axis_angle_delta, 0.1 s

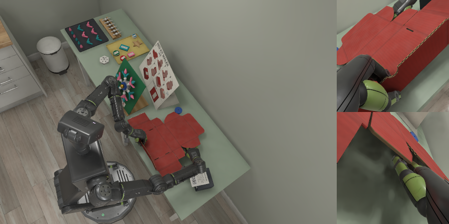R 639 -108 841, 14 11 -98, 9 99 12, 29, tips 55 104 74, 27 143 97, 5 153 102, -18 145 97, -40 123 85. L 341 59 913, -1 -34 -94, -99 12 -4, 0, tips 15 -40 124, 20 -54 126, 4 -51 125, -12 -46 120, -28 -49 109. Base. Camera 160 -472 2444, 25 40 -88, 92 -37 10

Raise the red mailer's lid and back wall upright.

right position: 0.0 -0.1 0.0; rotation: -0.91 -0.41 0.03 0.1; gripper: 3.0; thumb: 0.1 0.0 0.0; index: 0.0 0.0 0.0; middle: 0.0 0.0 -0.1; ring: 0.0 0.0 0.0; little: 0.0 0.0 0.0
left position: 0.0 0.0 0.0; rotation: -0.13 0.20 -0.97 0.2; gripper: 0.0; thumb: -0.3 -2.7 -1.3; index: -0.2 2.4 -1.1; middle: 0.0 0.3 -0.1; ring: 0.1 0.3 -0.1; little: 0.0 -0.1 0.0
base: 0.0 0.0 0.0
